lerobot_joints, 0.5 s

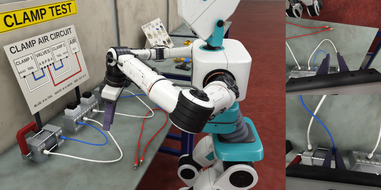R joints 76 27 -69 91 58 -98 70, 575 -147 59, 34 -9 -94, 25 97 -1, 13. L joints 132 67 -110 114 102 -91 45, 437 321 193, 24 0 -97, 0 100 0, 30. Torso joints 269. Base. Camera 177 1015 677, 16 -87 -46, -99 -16 -4
{"right_j1.pos": 76.0, "right_j2.pos": 27.3, "right_j3.pos": -69.3, "right_j4.pos": 91.1, "right_j5.pos": 57.7, "right_j6.pos": -98.3, "right_j7.pos": 70.3, "right_grip.pos": 10, "left_j1.pos": 131.7, "left_j2.pos": 66.8, "left_j3.pos": -110.3, "left_j4.pos": 113.8, "left_j5.pos": 101.7, "left_j6.pos": -90.7, "left_j7.pos": 45.3, "left_grip.pos": 23, "t1.pos": 269.3, "forward.pos": 0.0, "left.pos": 0.0, "turn_left.pos": 0.0}

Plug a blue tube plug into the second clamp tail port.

{"right_j1.pos": 75.5, "right_j2.pos": 27.9, "right_j3.pos": -69.3, "right_j4.pos": 93.7, "right_j5.pos": 56.5, "right_j6.pos": -98.4, "right_j7.pos": 72.0, "right_grip.pos": 0, "left_j1.pos": 131.8, "left_j2.pos": 66.9, "left_j3.pos": -110.3, "left_j4.pos": 113.9, "left_j5.pos": 101.7, "left_j6.pos": -90.8, "left_j7.pos": 45.3, "left_grip.pos": 23, "t1.pos": 269.3, "forward.pos": 0.3, "left.pos": 0.0, "turn_left.pos": 0.0}
